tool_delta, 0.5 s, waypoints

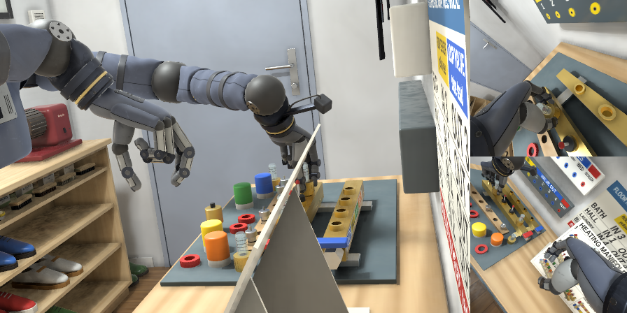R -137 186 791, 0 100 1, 100 0 8, 40, tips 15 19 124, 24 74 125, 7 74 125, -10 40 66, -22 39 59. L 100 317 1140, 1 100 -1, -46 0 -89, 26, tips 15 -26 125, 24 -66 126, 7 -68 127, -10 -40 66, -21 -39 59. Base. Camera 399, -3 21 98, 99 14 0

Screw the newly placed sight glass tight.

R501500500t500500500i500500500m500500500r500500500l500500500 L499499501500499545483t502484495i499507499m499508496r500500497l501500497 B500500500
